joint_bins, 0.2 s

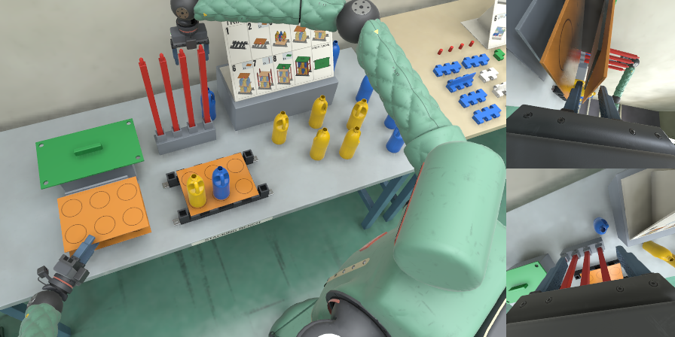R joints 101 29 -105 68 -78 84 67, 987 -199 1053, 0 0 -100, -51 -86 0, 90. L joints 85 67 -123 90 29 57 132, 764 407 862, 34 -94 0, 0 0 100, 30. Torso joints 671. Base. Camera 149 414 1997, 34 -40 -85, -71 -70 4

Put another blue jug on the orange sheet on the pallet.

120 136 123 136 122 116 163 210 128 128 128 128 128 128 128 70 128 128 128 128
